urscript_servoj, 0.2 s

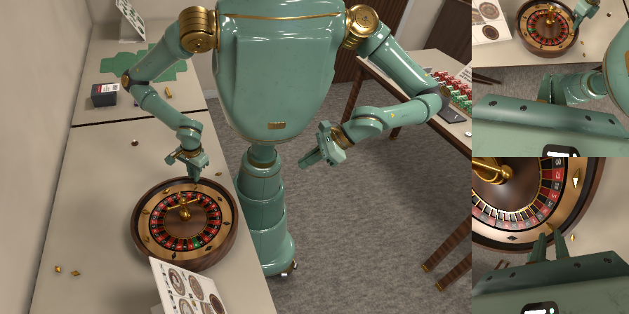R joints -30 47 -20 132 56 -100 115, 157 -285 952, 0 0 -100, -67 -74 0, 17. L joints 51 46 -71 124 101 -69 -12, 309 45 1137, -9 -65 -75, -99 15 0, 4. Torso joints 542. Base. Camera 913 -245 1754, -72 11 -68, 12 99 3
servoj([-0.5181, 0.8272, -0.3445, 2.3094, 0.9781, -1.7475, 2.0126]) # right
rq_move(216) # right
servoj([0.8901, 0.7989, -1.2319, 2.1618, 1.7559, -1.2125, -0.2101]) # left
rq_move(245) # left
set_torso([0.542])
set_base([0.000, 0.000, 0.0000])

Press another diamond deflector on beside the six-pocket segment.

servoj([-0.5435, 0.8411, -0.3480, 2.3244, 0.9577, -1.7284, 1.9906]) # right
rq_move(197) # right
servoj([0.8898, 0.7991, -1.2320, 2.1627, 1.7551, -1.2124, -0.2095]) # left
rq_move(238) # left
set_base([0.000, 0.000, 0.0001])
